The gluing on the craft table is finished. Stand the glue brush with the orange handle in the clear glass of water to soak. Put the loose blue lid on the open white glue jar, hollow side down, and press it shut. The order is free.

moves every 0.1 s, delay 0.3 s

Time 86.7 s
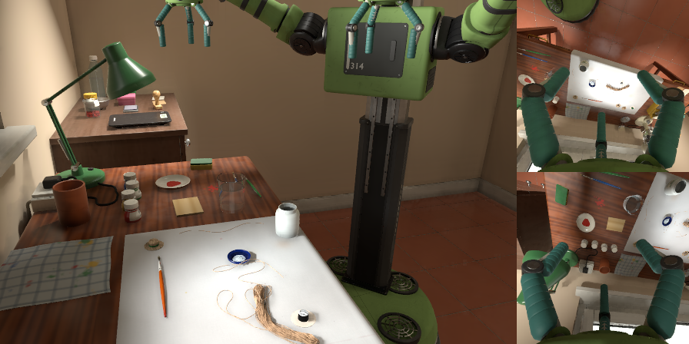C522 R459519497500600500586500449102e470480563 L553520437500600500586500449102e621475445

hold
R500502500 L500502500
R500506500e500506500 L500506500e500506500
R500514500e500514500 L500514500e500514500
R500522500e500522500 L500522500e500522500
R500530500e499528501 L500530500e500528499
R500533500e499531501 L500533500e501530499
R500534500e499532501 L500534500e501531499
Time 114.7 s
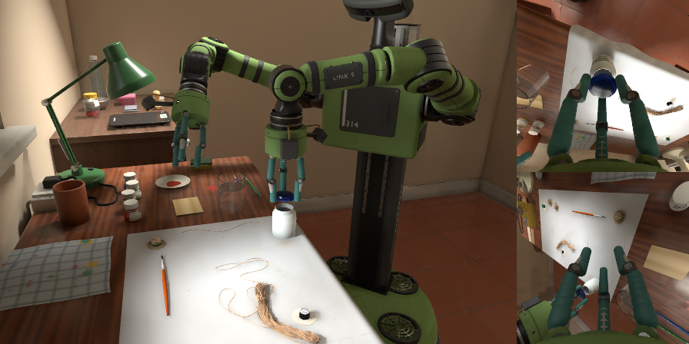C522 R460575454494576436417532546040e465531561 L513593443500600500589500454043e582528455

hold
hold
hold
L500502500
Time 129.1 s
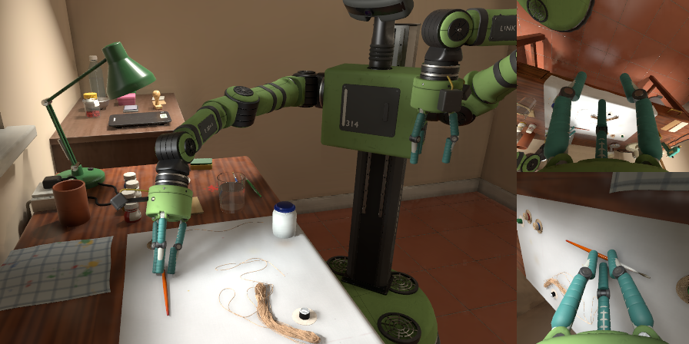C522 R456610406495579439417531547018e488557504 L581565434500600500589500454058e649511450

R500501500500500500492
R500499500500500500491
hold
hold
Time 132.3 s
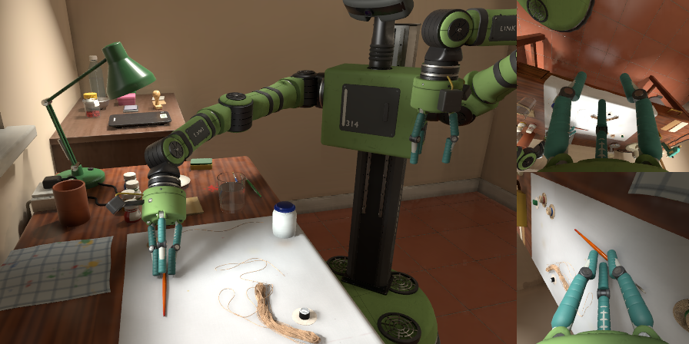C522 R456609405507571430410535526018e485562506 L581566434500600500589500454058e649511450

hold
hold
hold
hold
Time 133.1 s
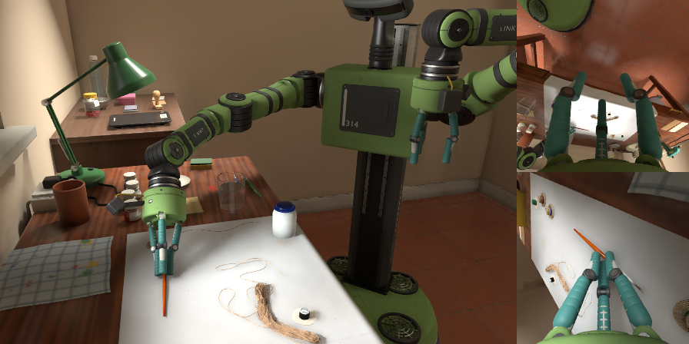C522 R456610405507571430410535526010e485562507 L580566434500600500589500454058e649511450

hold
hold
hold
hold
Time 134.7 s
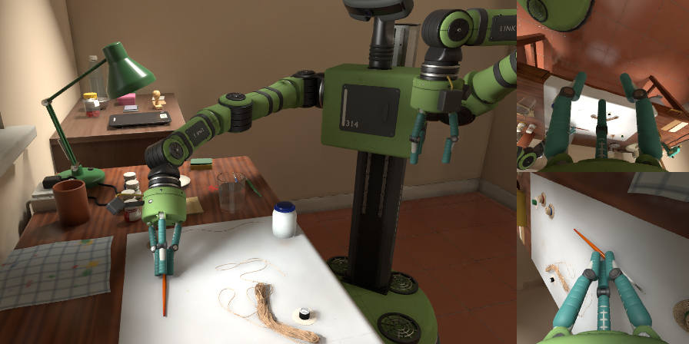C522 R456610405507571430410535526010e485562507 L580566434500600500589500454058e649511450

hold
hold
hold
hold
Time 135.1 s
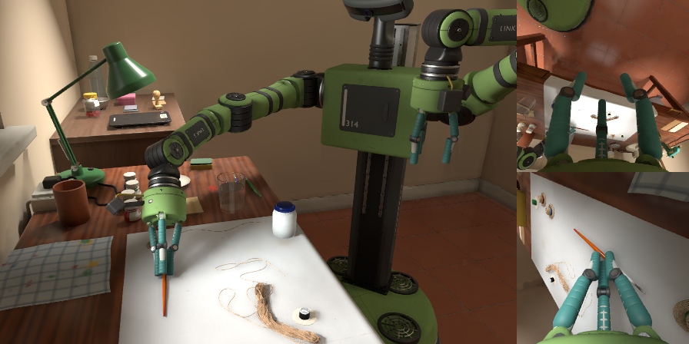C522 R456610405507571430410535526010e485562507 L580566434500600500589500454058e649511450

hold
hold
hold
hold
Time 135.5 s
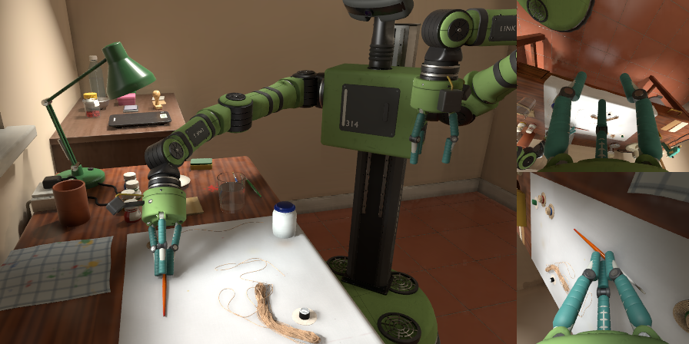C522 R456610405507571430410535526010e485562507 L580566434500600500589500454058e649511450

hold
hold
hold
hold
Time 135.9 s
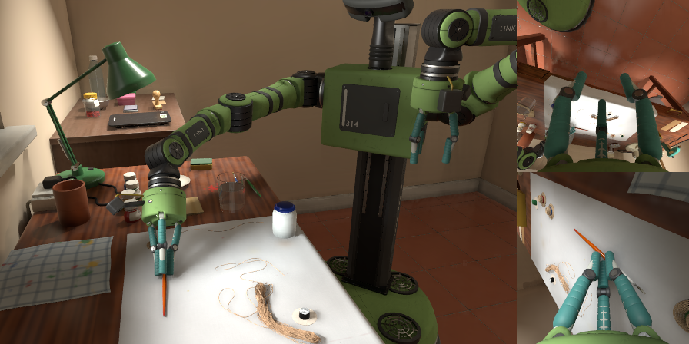C522 R456610405507571430410535526010e485562507 L580566434500600500589500454058e649511450

hold
hold
hold
hold
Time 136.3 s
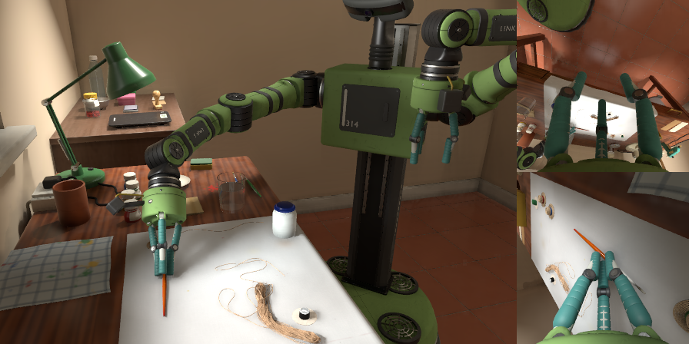C522 R456610405507571430410535526010e485562507 L580566434500600500589500454058e649511450

hold
hold
hold
hold
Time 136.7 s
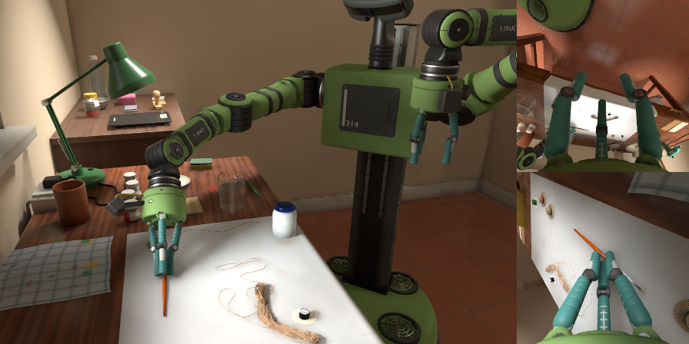C522 R456610405507571430410535526010e485562507 L580566434500600500589500454058e649511450

hold
hold
hold
hold
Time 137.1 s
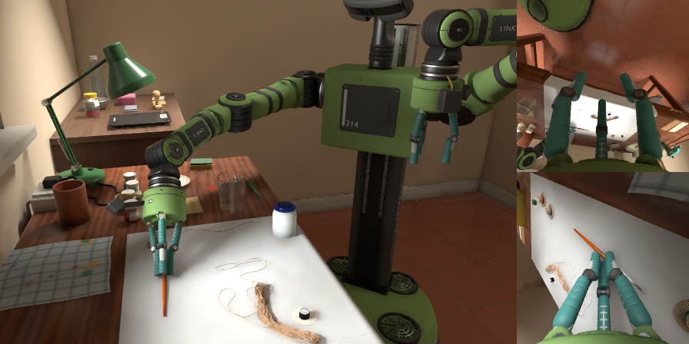C522 R456610405507571430410535526010e485562507 L580566434500600500589500454058e649511450

R500500500500500500497
hold
hold
hold
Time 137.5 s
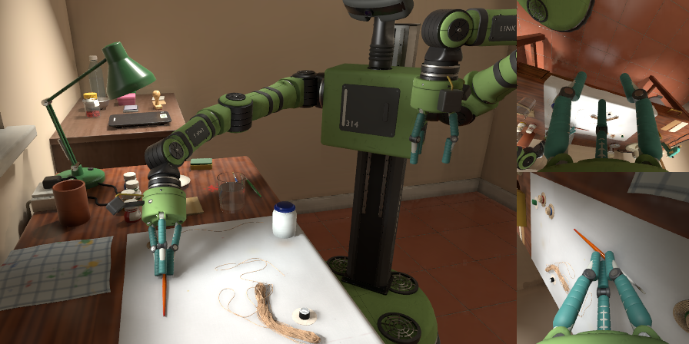C522 R456610405507571430410535526007e485562507 L580566434500600500589500454058e649511450

R500500500
R500497500
R500492500
R500485500500500500505
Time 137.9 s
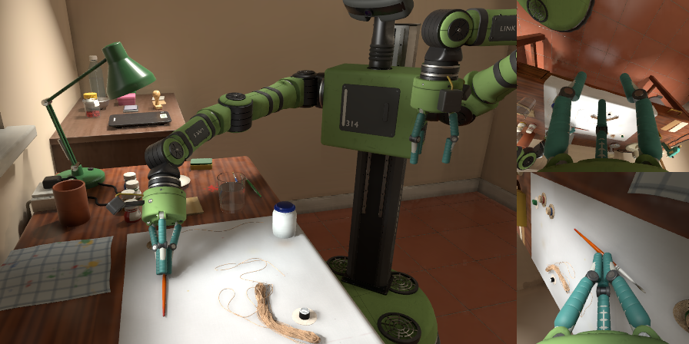C522 R456610405507570429410535526002e485562507 L580566434500600500589500454058e649511450

R500483500500500500504
hold
hold
hold
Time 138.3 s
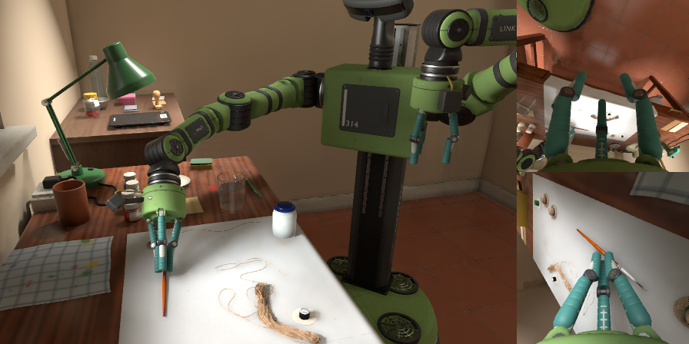C522 R456607405508571430410535526009e484560507 L580566434500600500589500454058e649511450

hold
hold
hold
R501500497501504500512
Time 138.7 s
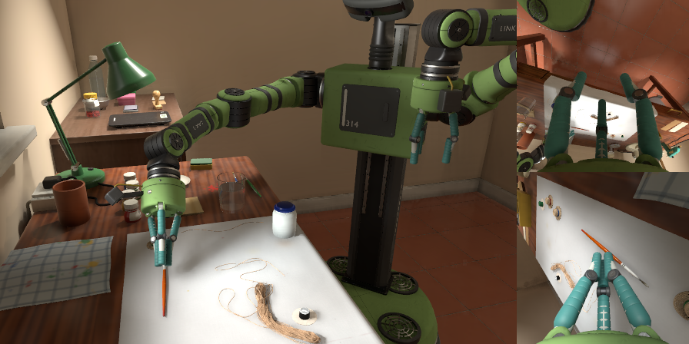C522 R456605405508571430410535526005e484559507 L580566434500600500589500454058e649511450

R501500494502508500500
R502500490503513500500
R503501487503517500500
R503504487503517500500
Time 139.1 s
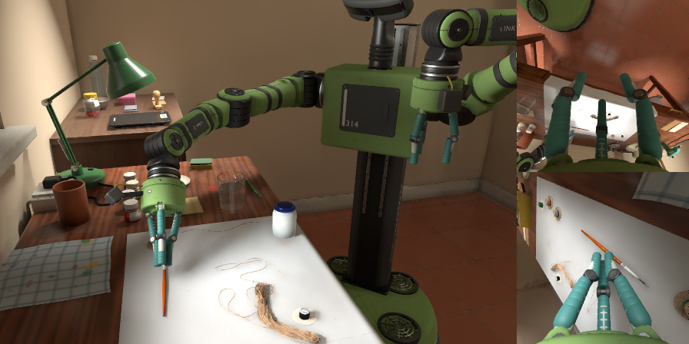C522 R456605405505571430411535529018e484558507 L580566434500600500589500454058e649511450

R502507488502516500500
R501509492502511500500
R500509495501507500500
R500509498
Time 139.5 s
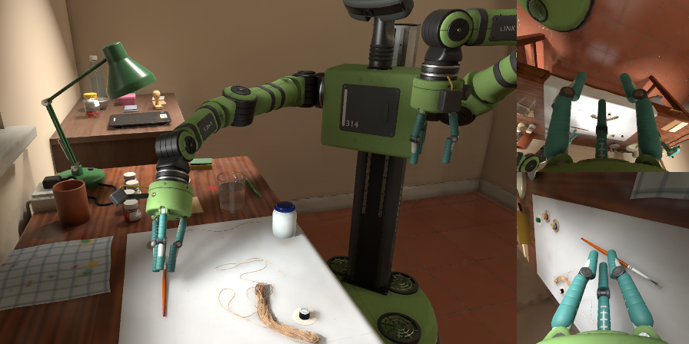C522 R457606401494573432417534544017e488557504 L580566434500600500589500454058e648511450

R501506500
R502504502502500500500
R504502504504500500500
R507501506506500499500
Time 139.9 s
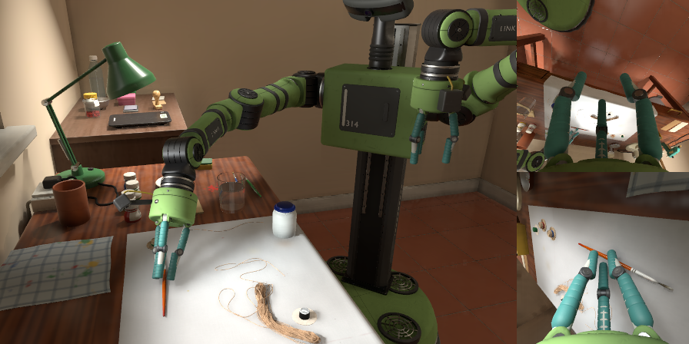C522 R457609400490574434420534550017e491559501 L580566434500600500589500454058e648511450

R510501507508500499500
R510501508509500499500
R510500508509500499500
hold
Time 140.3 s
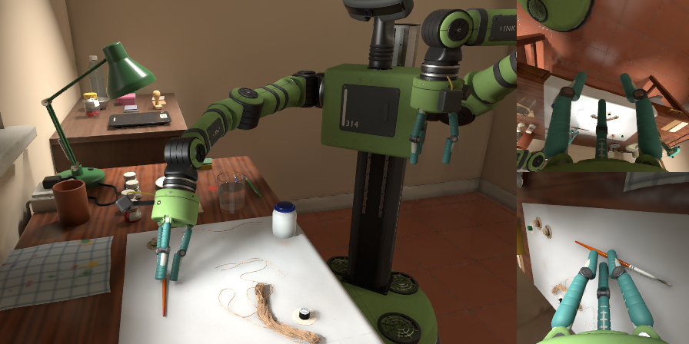C522 R459609401491577437420532551017e491557501 L580566434500600500589500454058e649511450

hold
R502500502
hold
hold
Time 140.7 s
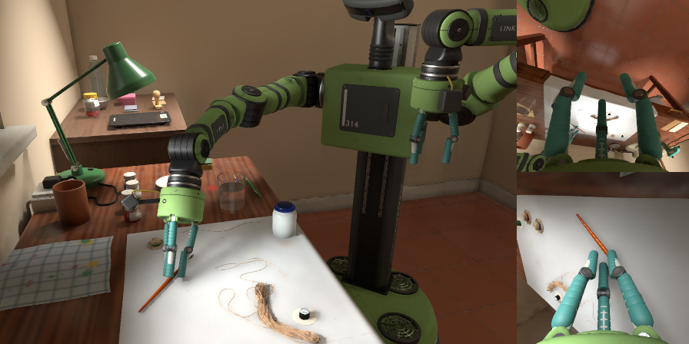C522 R461609403491582443420528553017e493556500 L580566434500600500589500454058e648511450

hold
hold
hold
hold
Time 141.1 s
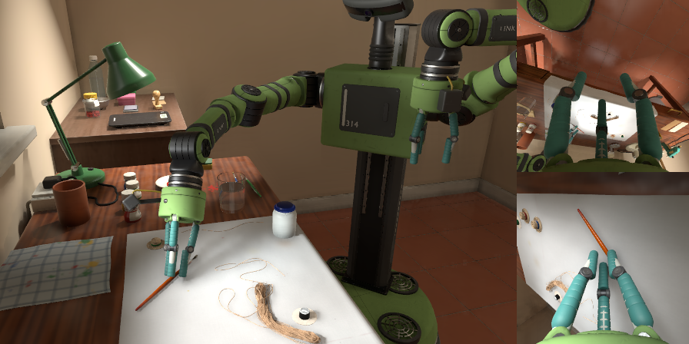C522 R461609403491582444420528554017e492556500 L580566434500600500589500454058e649511450

R498500502
R497501504502500500500
R499501509505500499500
R504501512509500498492
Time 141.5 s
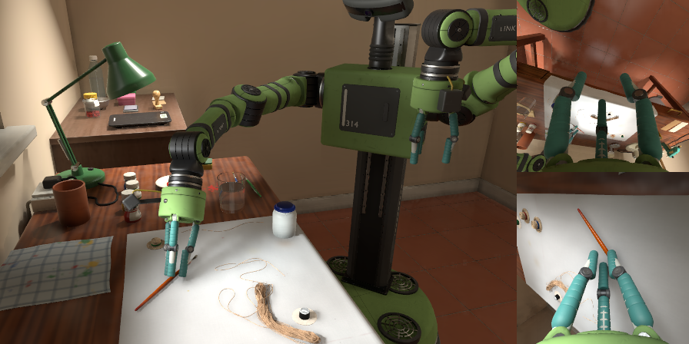C522 R461609403491582444420528553017e492556500 L580566434500600500589500454058e649511450

R506501513509500498500
R506500511508500499500
R504501509506500499500
R503501507
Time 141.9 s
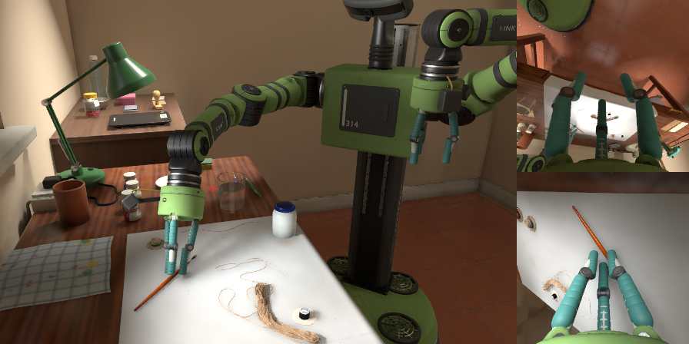C522 R462610406492586449421526555009e493555500 L580566434500600500589500454058e649511450

R504502505504498500500
R505502505504496500500
R507502507504493500500
R510501510504492499500
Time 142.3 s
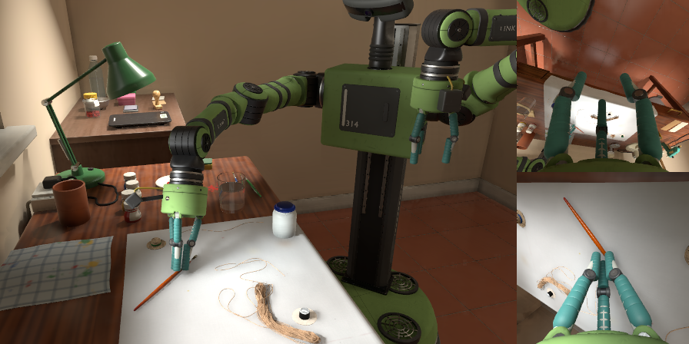C522 R463610409493588454421523556009e493554500 L580566434500600500589500454058e649511450

R512500512503492499500
R512500513502493500500
R511500512501494500500
R509500510501495500500
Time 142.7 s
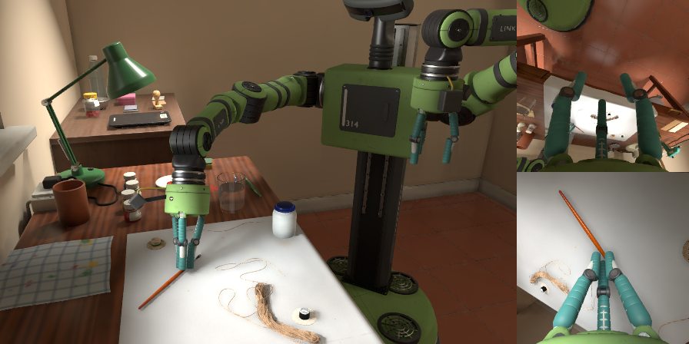C522 R465610411496590457417522552009e492554500 L580566434500600500589500454058e649511450

hold
hold
hold
hold
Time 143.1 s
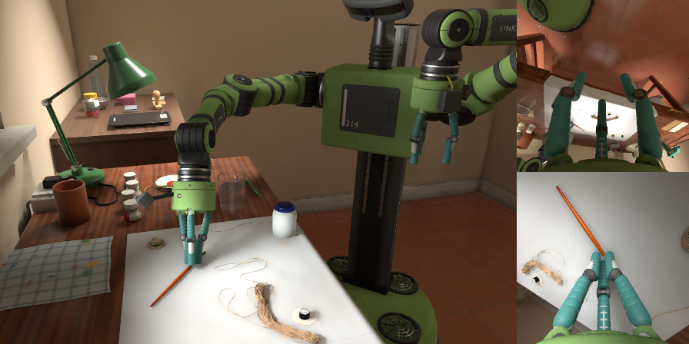C522 R468610414499591458414521547009e486550506 L580566434500600500589500454058e649511450

hold
hold
hold
R503500503
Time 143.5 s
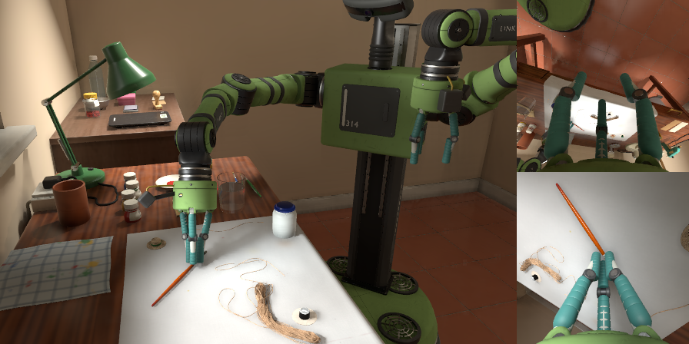C522 R469610415499591458414521546009e486550506 L580566434500600500589500454058e649511450

R506500507501501500500
R510500511501502500500e491485511
R514500515500503500500
R517500517500503500500
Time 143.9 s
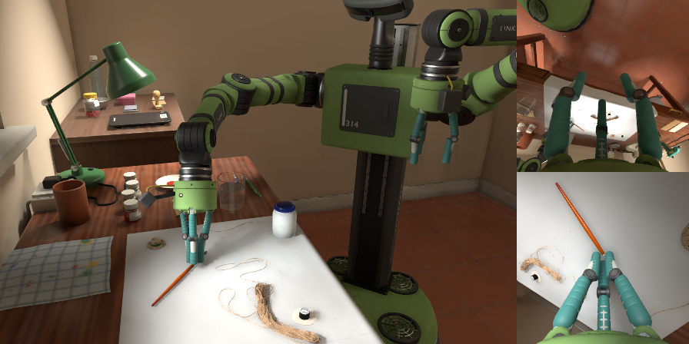C522 R469610415499591458414521547009e485549507 L580566434500600500589500454058e649511450

R518500519500503500500
R518500519500503500500
R518500518500503499500
R518500518500503499500
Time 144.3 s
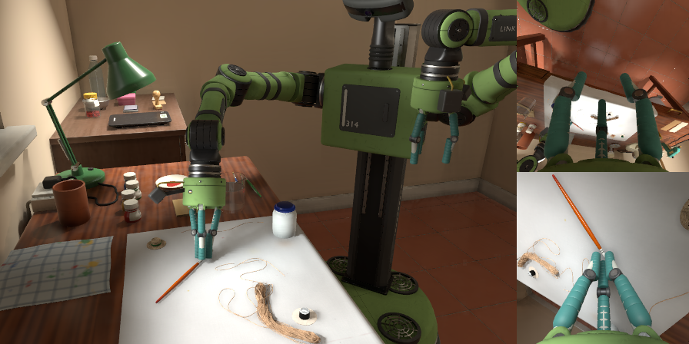C522 R473610419498591458415520549009e482545510 L580566434500600500589500454058e649512450

R518500518501503499500
R516501516
R513500513501502500500
R509500509
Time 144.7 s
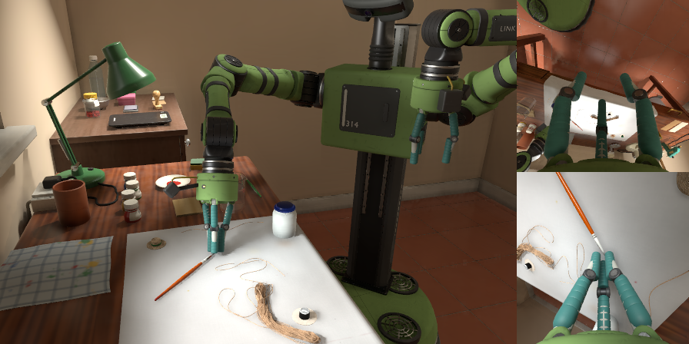C522 R479610425497591458417521552009e479538516 L580566434500600500589500454058e648512450

R505500505500501500500e497499505
hold
hold
hold
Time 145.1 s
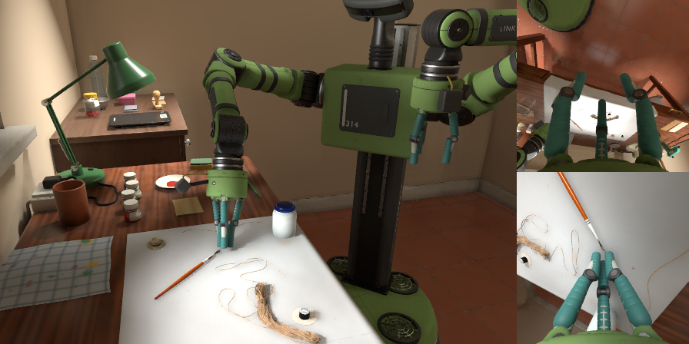C522 R483610428496591459418520553009e478536518 L580566434500600500589500454058e648512450

hold
R500494498500500500503
R497488495500501500505
R491485487500507500500
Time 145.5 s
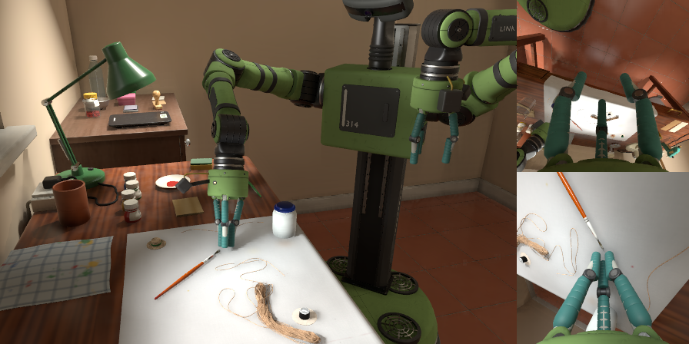C522 R483610429496591459418521554009e478536518 L580566434500600500589500454058e649512450

R484487478501514500500
R479492470501519500500
R475496465501521500503
R474498464501522500500
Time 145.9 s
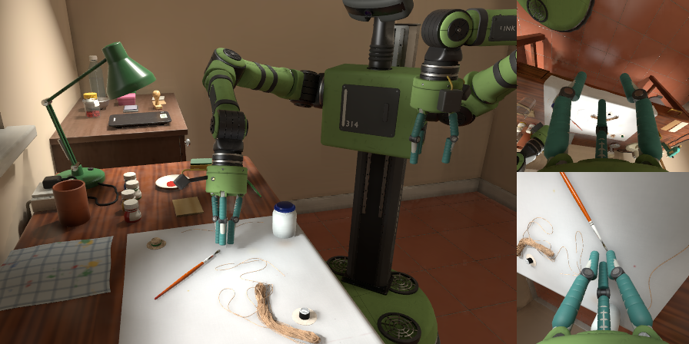C522 R481606426494591459421521558014e479536516 L580565434500600500589500454058e649512450

R474498465501522500500
R478503469500519500500
R483509475500516500500
R489513484
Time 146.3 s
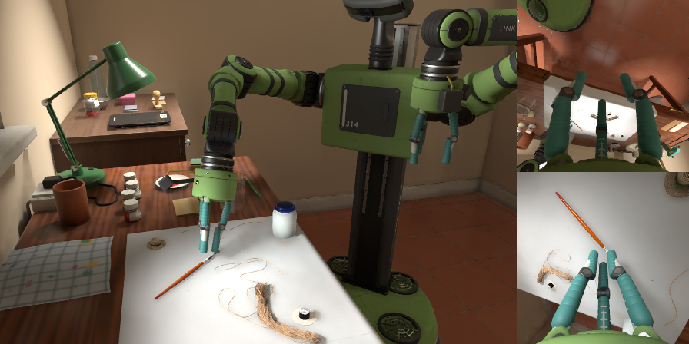C522 R474606417487592462434520573017e486539508 L580566434500600500589500454058e648512450

R494513492
R497511497
R499508499
hold
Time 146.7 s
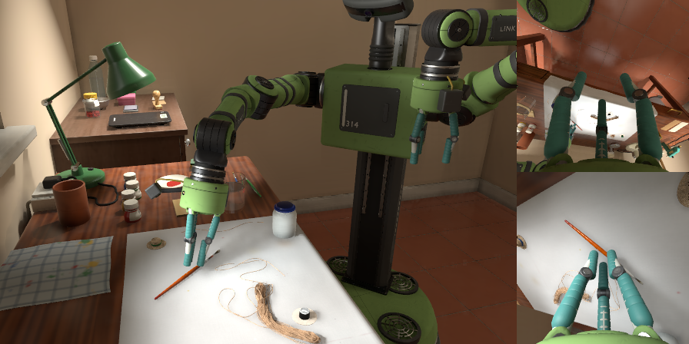C522 R469608409481592466447520582017e498550497 L580566434500600500589500454058e648512450

hold
hold
hold
hold
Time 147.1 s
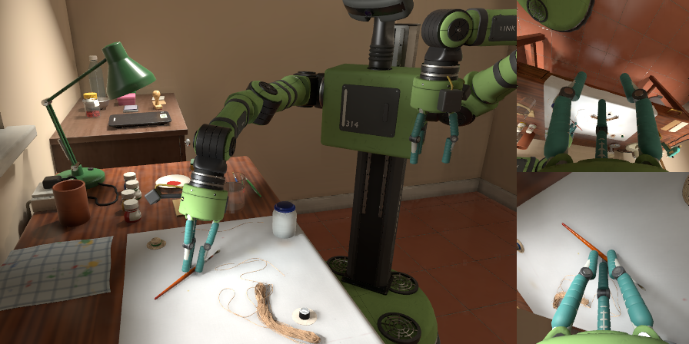C522 R468610409480592465447520583017e501553495 L581565434500600500589500454058e649512450

R500502500500500500494
hold
hold
R499501500
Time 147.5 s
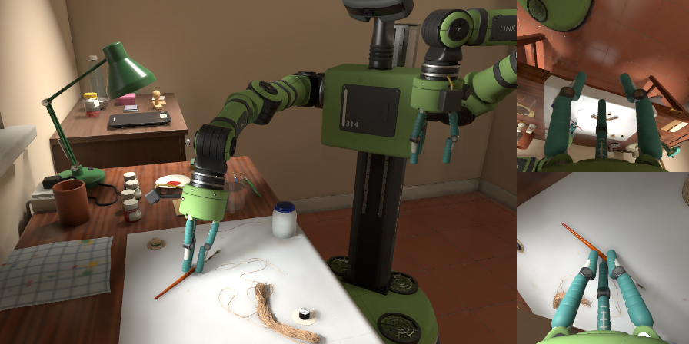C522 R468610409480592465447520583017e500553495 L581566434500600500589500454058e649512450

hold
hold
hold
hold
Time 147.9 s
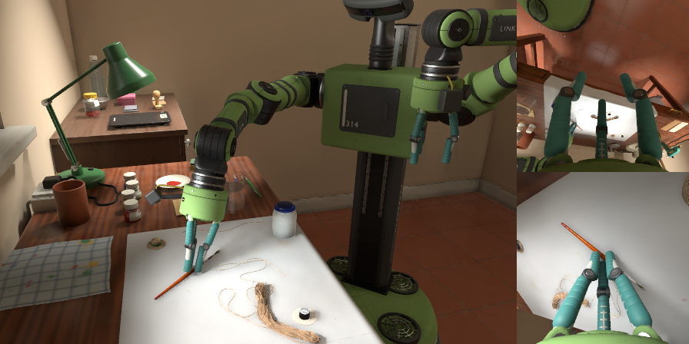C522 R468610409480592465447520583011e500553495 L581566434500600500589500454058e649512450

hold
hold
hold
hold
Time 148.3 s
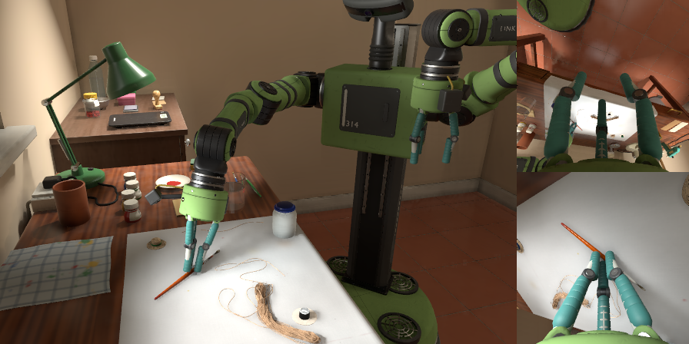C522 R468610409480592465447520583011e500553495 L581566434500600500589500454058e649512450

hold
hold
hold
hold
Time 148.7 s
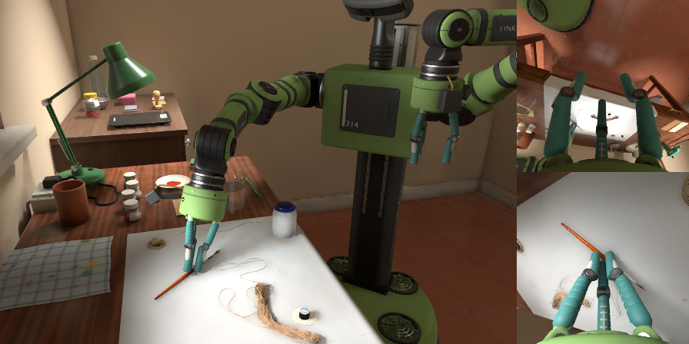C522 R468610409480592465447520583011e500553495 L581565434500600500589500454058e649512450

hold
hold
hold
hold
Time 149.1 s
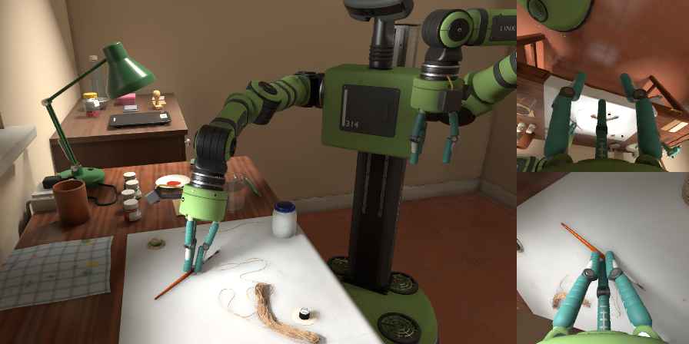C522 R468610409480592465447520583011e500553495 L581565434500600500589500454058e649512450

hold
hold
hold
hold
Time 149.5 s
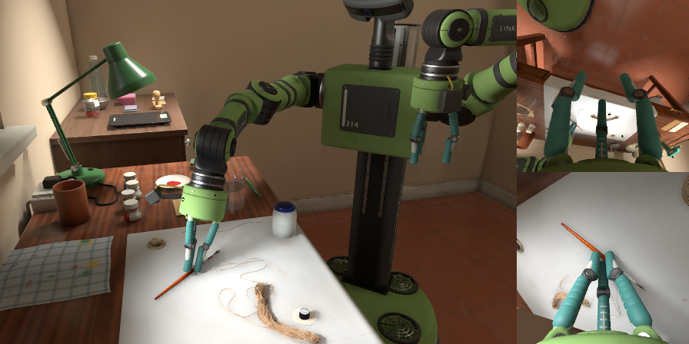C522 R468610409480592465447520583011e500553495 L581565434500600500589500454058e649512450

hold
hold
hold
hold
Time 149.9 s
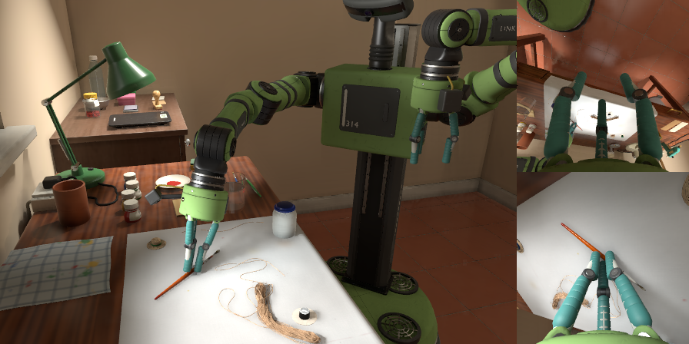C522 R468610409480592465447520583011e500553495 L581565434500600500589500454058e649512450

hold
hold
hold
hold
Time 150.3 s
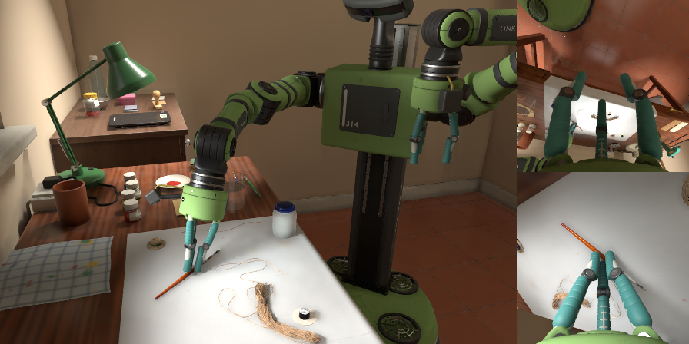C522 R468610409480592465447520583011e500553495 L581565434500600500589500454058e649512450

hold
hold
hold
hold
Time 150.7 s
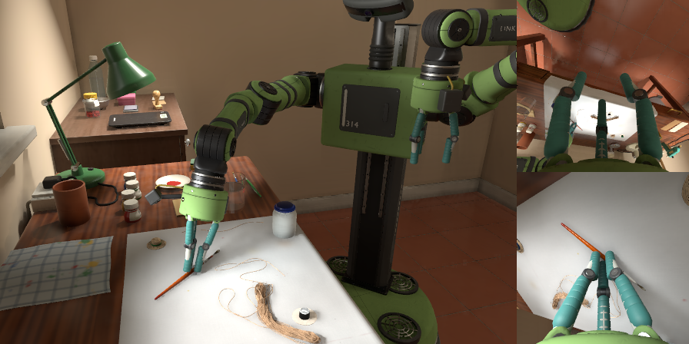C522 R468610409480592465447520583011e500553495 L581565434500600500589500454058e649512450

hold
hold
hold
hold
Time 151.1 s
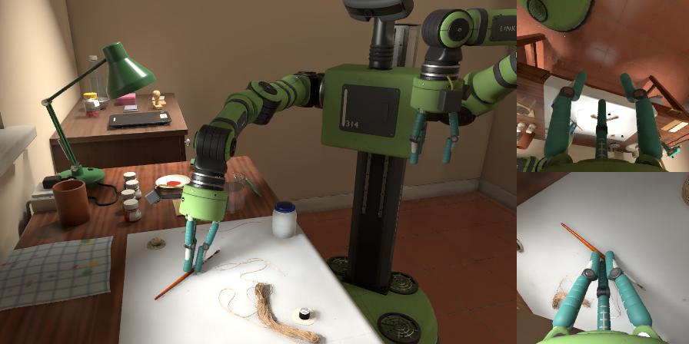C522 R468610409480592465447520583011e500553495 L581565434500600500589500454058e649512450

hold
hold
hold
hold
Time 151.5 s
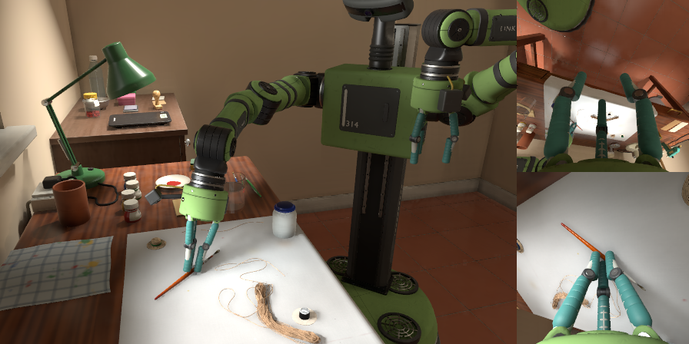C522 R468610409480592465447520583011e500553495 L581565434500600500589500454058e649512450

hold
hold
hold
hold
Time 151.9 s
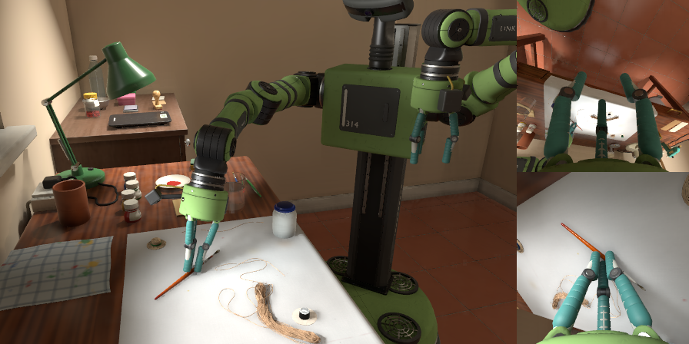C522 R468610409480592465447520583011e500553495 L581565434500600500589500454058e649512450

hold
hold
hold
hold
